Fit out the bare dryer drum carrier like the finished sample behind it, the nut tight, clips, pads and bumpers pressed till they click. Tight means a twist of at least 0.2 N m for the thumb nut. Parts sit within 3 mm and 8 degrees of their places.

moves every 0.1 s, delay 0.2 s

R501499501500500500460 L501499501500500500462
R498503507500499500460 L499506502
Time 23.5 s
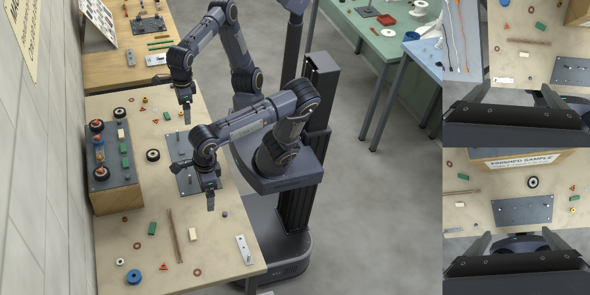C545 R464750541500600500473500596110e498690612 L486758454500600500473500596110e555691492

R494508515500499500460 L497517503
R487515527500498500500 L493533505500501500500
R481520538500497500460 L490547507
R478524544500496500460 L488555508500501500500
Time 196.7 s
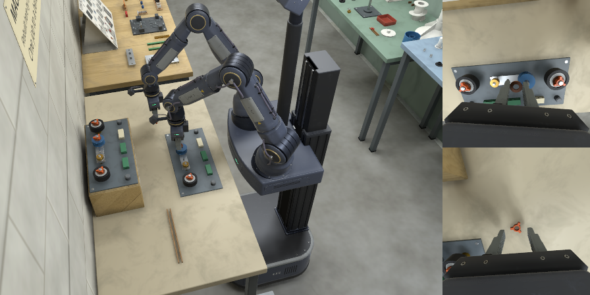C545 R422818611500600500473500596048e474702623 L454805557500600500490500600026e510697532

hold
hold
hold
hold
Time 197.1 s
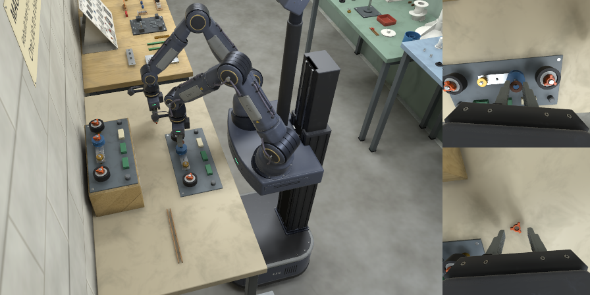C545 R422818611500600500473500596048e474702623 L455808560500600500490500599026e509698535

hold
R501498499 L501500498
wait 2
R501499499
hold
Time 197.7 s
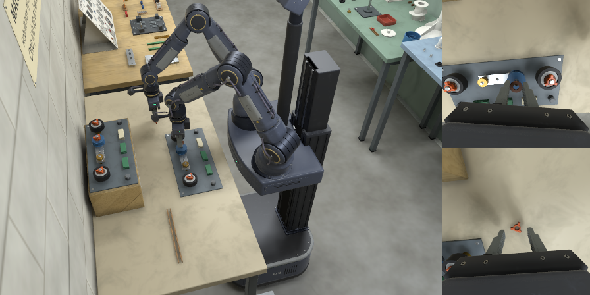C545 R422817611500600500473500596048e474701623 L455808560500600500490500600026e509698535

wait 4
R501509499500498500500 L501502500
R501517499500497500500 L501505500
R502519499500497500500 L501508500
R501512499 L502508499
R501506499
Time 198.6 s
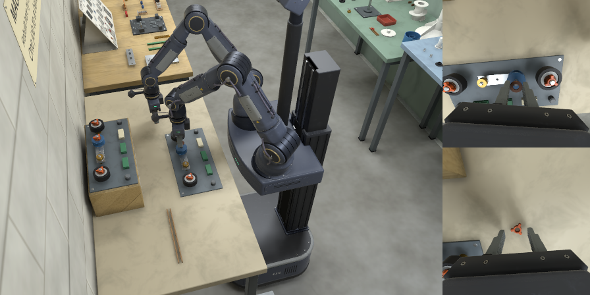C545 R422822611500600500471500596048e471704622 L454809560500600500490500600026e508699535

hold
hold
hold
L502503499e499502505
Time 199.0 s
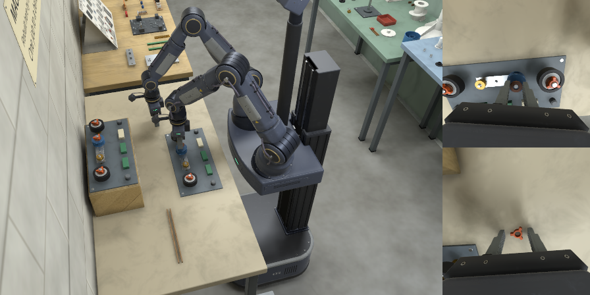C545 R422825611500600500470500595048e470705622 L455811560500600500490500600026e507699535

L502506499
L502507500
L502506500
hold
hold
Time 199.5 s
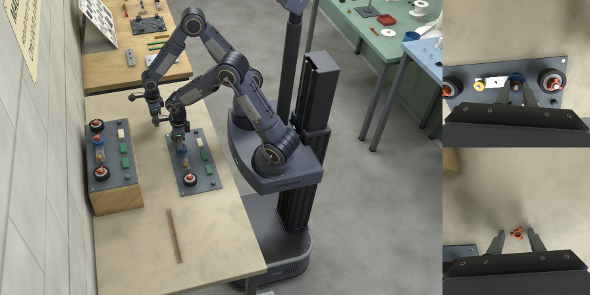C545 R422825611500600500470500595048e470705622 L455813560500600500490500600026e506700537

hold
R501499500500500500460 L502499500500500500514
R501499500500500500460 L502499500500500500509
R501499499500500500460
R501499499500500500460
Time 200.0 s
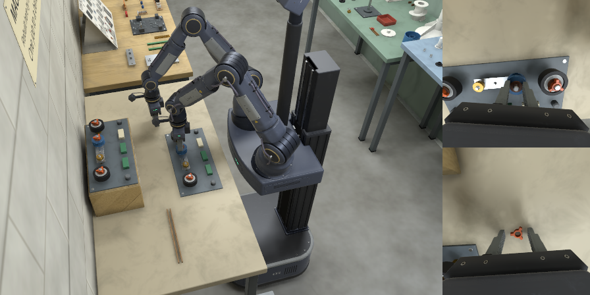C545 R422825611500600500470500595048e470705622 L455814560500600500490500600028e506700537

R501499499500500500471 L500499499
hold
hold
hold
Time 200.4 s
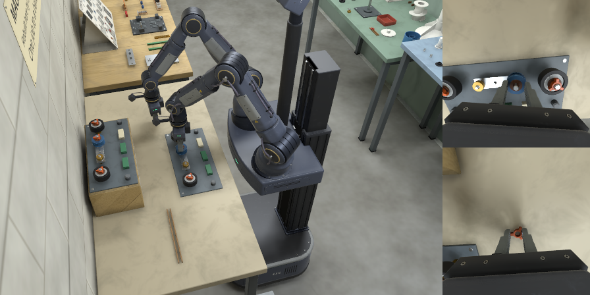C545 R422825611500600500470500595024e470705622 L455814560500600500490500600035e506700537

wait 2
R502489499500499500500 L501488499
R504478496500497500500 L503477496
R510468486500494501500 L509469482
R516466475500492500500 L515471466500500500515
R522469466500490500500 L519477454
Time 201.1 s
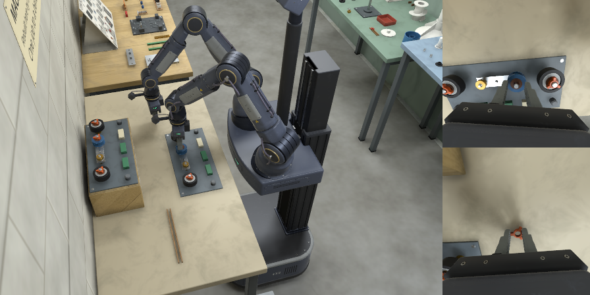C545 R423819610500600500467500595024e475701623 L455808559500600500490500600035e511696534

R524476462500490500500 L520484449
R527482459500490500500 L522489447
R527486458500490500500 L522491448
R528489457500490500500 L522492448
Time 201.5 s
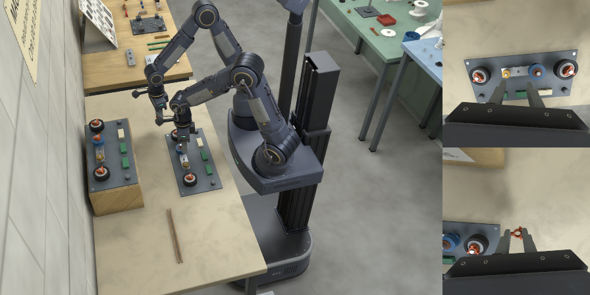C545 R431808596500600500455500589024e484695621 L463799540500600500490500600050e522690519

R528490457500490499500 L521492448
R528491457500490499500 L521492448
R528493457500489500500 L522491448
R528499457500489500500 L522491448
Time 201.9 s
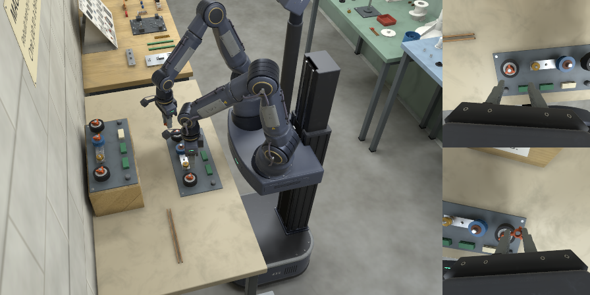C545 R443803579500600500443500582024e488693617 L472796519500600500490500600050e534688507

R527505459500490500500 L522491448
R519512471499492500500 L521492448
R511516484499494500500 L521492449
R505512494 L521492449
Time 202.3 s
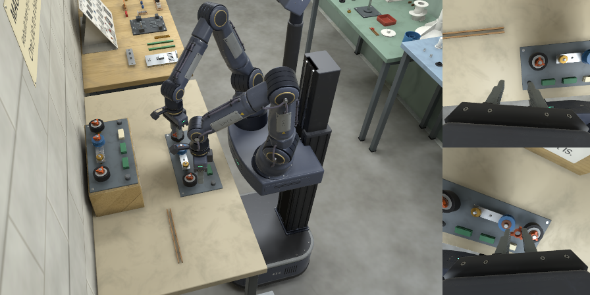C545 R454804562500600501431499573024e489694608 L481793498500600501490499600050e547689498

L521493451
L516500462
L511507474
L505507488
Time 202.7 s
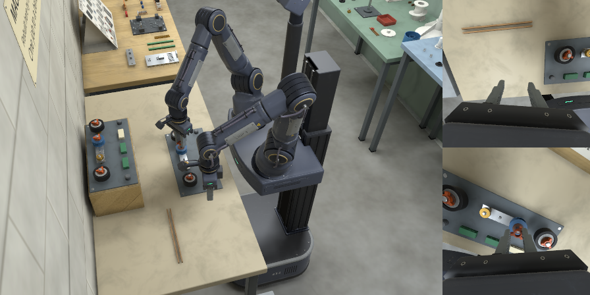C545 R456808559500600500428500570024e487695606 L490790477500600501490499600050e554690494

hold
hold
hold
hold
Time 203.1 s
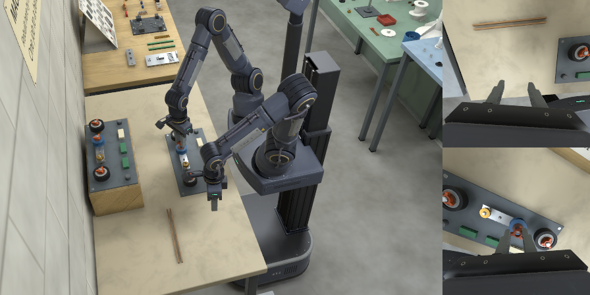C545 R456808559500600500429500570024e487695606 L492792472500600500490500600050e553690494

hold
R500500502 L500500502
L500500503
hold
hold
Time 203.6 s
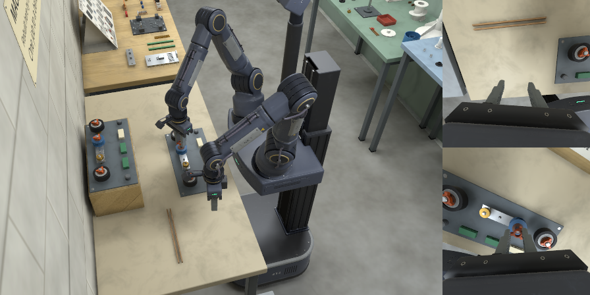C545 R455808559500600500429500570024e487695606 L491793473500600500490500600050e553690495

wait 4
R501502501500501500500
R502505501500502500500
R502508501500502500500
R502508501
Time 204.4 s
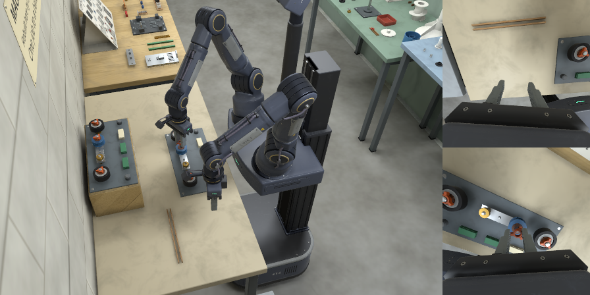C545 R455808559500600500429500571024e487695605 L491792473500600500490500600050e553690495

R501505501
L501499501
hold
hold
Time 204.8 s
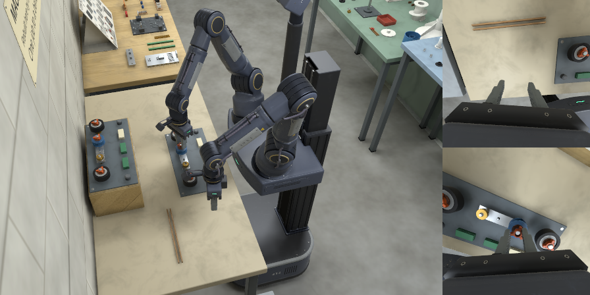C545 R456811559500600500430500572024e486696604 L491793473500600500490500600050e553690495

R501503501
R501506501
R501508501
R501506501
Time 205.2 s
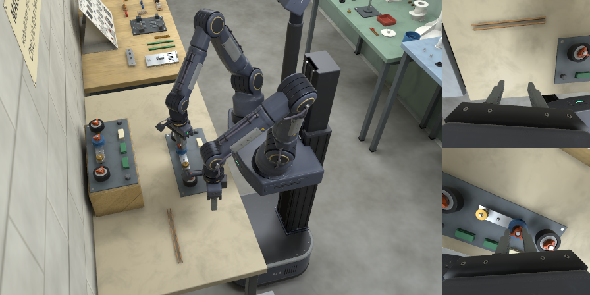C545 R456812559500600500430500571024e485696603 L491792473500600500490500600050e553690495

hold
R501504501
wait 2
R501502501
R501499501
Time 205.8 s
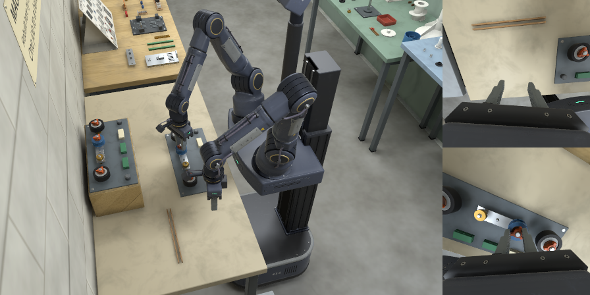C545 R456813559500600500430500572024e485696603 L491793473500600500490500600050e552690495

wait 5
R501500500500500500515
R501500500500500500510
hold
hold
hold
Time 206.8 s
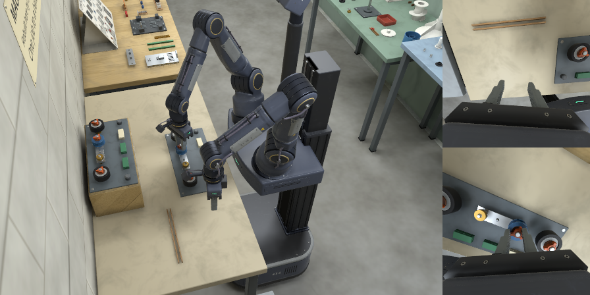C545 R456813559500600500430500572024e485696603 L491792473500600500490500600050e553690495

hold
hold
hold
R501489503
R502478507
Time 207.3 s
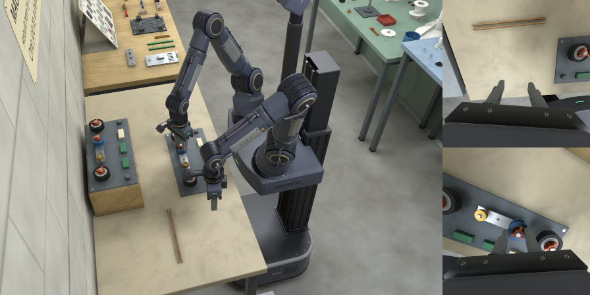C545 R456813559500600500430500572034e485696603 L491792473500600500490500600050e553690495

R505469520
R508467535500500500516
R509467544
R509469545 L501499501
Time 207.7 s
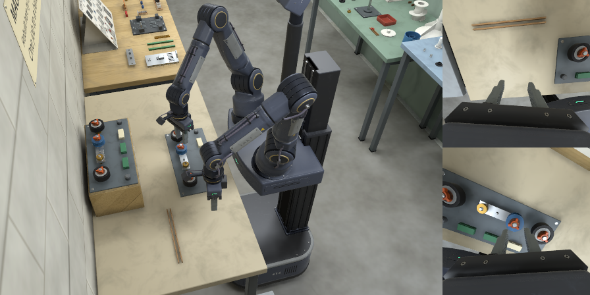C545 R457802567500600500430500572034e492692614 L491792473500600500490500600050e553690494

R509470546
R509471545
R508476537
R506482527
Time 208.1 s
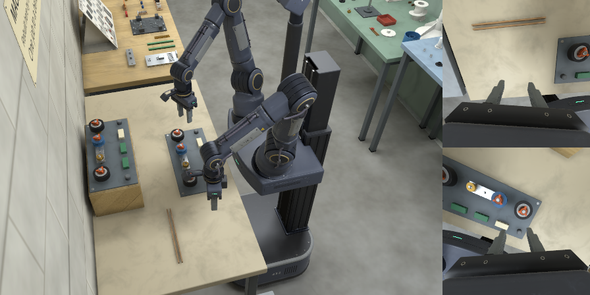C545 R460790585500600499430500572050e505689634 L492792473500600500490500600050e553690495

R504490516
hold
hold
hold
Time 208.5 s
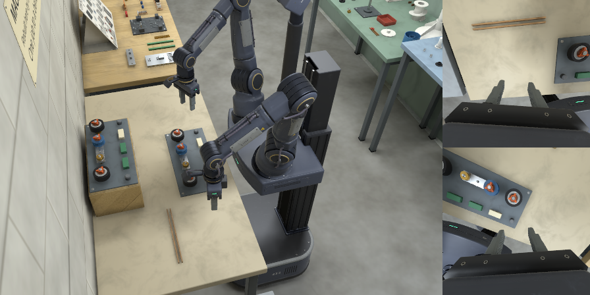C545 R462785592500600500430500572050e511689641 L491792473500600500490500600050e553690495

hold
hold
hold
hold
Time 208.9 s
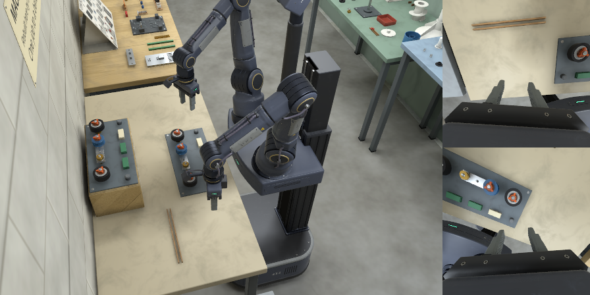C545 R462785592500600500430500572050e511689641 L491792473500600500490500600050e553690495

hold
hold
hold
hold
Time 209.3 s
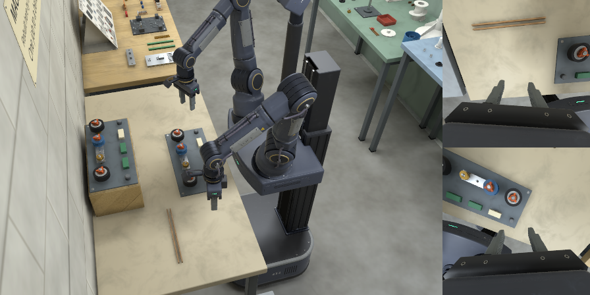C545 R462785592500600500430500572050e511689641 L491792473500600500490500600050e553690495

done
